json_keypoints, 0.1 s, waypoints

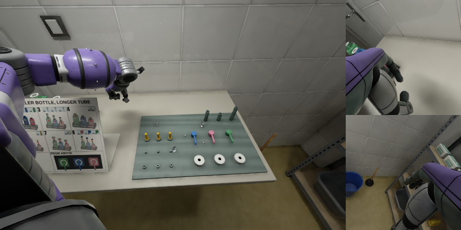R 439 -400 408, 0 0 -100, 100 0 0, 96, tips 15 -12 123, 21 106 124, 4 106 125, -13 107 122. L 394 563 126, 0 1 -100, 15 -99 0, 11, tips 17 -29 107, 17 -65 108, 7 -44 74, -10 -40 66. Base. Head 37 46. Camera 134 49 556, 56 42 -72, 60 -80 0
{"right": {"points": [438.7, -399.6, 528.3, 380.7, -399.6, 408.2, 496.7, -399.6, 408.3], "thumb": [15.0, -12.0, 123.1], "index": [21.1, 105.6, 124.2], "middle": [4.0, 106.2, 125.3], "ring": [-12.5, 106.7, 121.6]}, "left": {"points": [394.0, 562.3, 246.0, 396.8, 547.7, 125.9, 392.1, 578.3, 126.0], "thumb": [17.1, -28.6, 106.6], "index": [17.5, -65.2, 108.0], "middle": [6.6, -44.0, 73.9], "ring": [-9.8, -40.2, 65.5]}, "base": [0.0, 0.0, 0.000], "head": [0.648, 0.797]}

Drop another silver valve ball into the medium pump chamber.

{"right": {"points": [438.6, -399.6, 528.3, 380.6, -399.6, 408.3, 496.6, -399.6, 408.3]}, "left": {"points": [427.9, 497.0, 235.5, 427.1, 481.5, 115.5, 429.5, 512.9, 115.6], "thumb": [17.0, -28.6, 106.6], "index": [17.4, -65.2, 108.0], "middle": [6.6, -44.0, 74.1], "ring": [-9.8, -40.2, 65.6]}, "base": [-0.2, 0.2, 0.000], "head": [0.636, 0.792]}
